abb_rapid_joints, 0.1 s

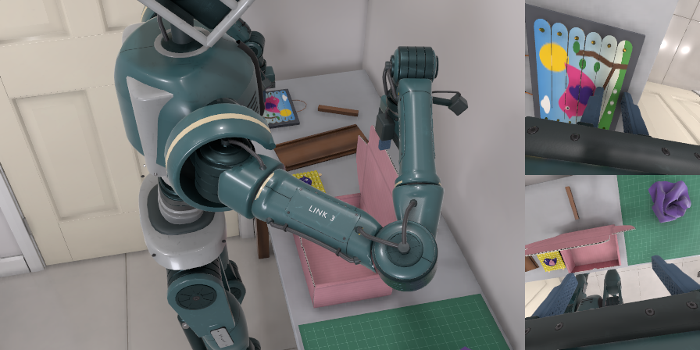R joints 83 51 -58 121 -79 115 -108, 362 -207 386, 0 0 -100, 0 -100 0, 110. L joints 67 90 -118 103 75 -41 -74, 250 492 24, 0 0 -100, -100 6 0, 27. Torso joints 503. Base. Camera -36 -935 1141, 15 71 -69, 97 -23 -3
T_ROB_R: MoveAbsJ [83.1,50.6,-57.8,121.5,-79.2,115.0,-107.9], vmax, fine, tool0;
T_ROB_R: g_MoveTo 110.0;
T_ROB_L: MoveAbsJ [67.3,90.0,-118.3,102.8,74.7,-40.7,-73.7], vmax, fine, tool0;
T_ROB_L: g_MoveTo 27.2;
Set_torso [503.4];
Set_base [0.0,0.0,0.0];

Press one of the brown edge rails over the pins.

T_ROB_L: MoveAbsJ [68.2,92.1,-116.8,104.8,74.9,-43.1,-74.5], vmax, fine, tool0;
T_ROB_L: g_MoveTo 30.2;
Set_base [0.0,-0.1,0.0];
